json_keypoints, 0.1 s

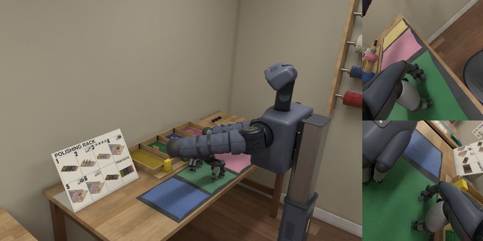R 510 0 15, 0 1 -100, 5 100 1, 50, tips 15 11 124, 24 74 126, 7 79 125, -10 40 66, -22 39 60. L 354 6 15, 0 0 -100, 6 100 0, 46, tips 15 -15 125, 24 -79 125, 6 -72 125, -10 -40 66, -21 -39 60. Base. Camera -489 1371 1009, 59 -71 -38, -76 -65 4
{"right": {"points": [509.4, -0.5, 135.1, 508.1, -34.8, 14.9, 511.8, 35.4, 15.4], "thumb": [15.3, 10.9, 124.4], "index": [23.9, 73.8, 125.8], "middle": [6.6, 78.7, 125.3], "ring": [-9.8, 40.3, 66.0], "little": [-21.5, 39.3, 59.6]}, "left": {"points": [354.0, 6.0, 134.8, 356.1, 38.2, 14.7, 352.3, -27.2, 15.0], "thumb": [14.5, -15.2, 124.5], "index": [23.7, -79.2, 125.5], "middle": [5.9, -72.1, 124.9], "ring": [-9.8, -40.5, 65.9], "little": [-21.5, -38.9, 60.0]}, "base": [0.0, 0.0, 0.000]}

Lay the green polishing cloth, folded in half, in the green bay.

{"right": {"points": [509.6, -1.7, 130.6, 507.9, -33.9, 10.6, 511.3, 30.6, 10.6], "thumb": [15.3, 16.9, 124.4], "index": [23.9, 70.9, 125.7], "middle": [6.6, 76.7, 125.3], "ring": [-9.6, 40.3, 66.3], "little": [-21.3, 39.2, 60.0]}, "left": {"points": [354.3, 6.5, 130.7, 356.1, 37.6, 10.8, 352.5, -24.1, 10.6], "thumb": [14.5, -16.1, 124.5], "index": [23.6, -78.2, 125.4], "middle": [5.9, -66.8, 125.1], "ring": [-9.8, -40.4, 66.3], "little": [-21.3, -39.3, 59.7]}}
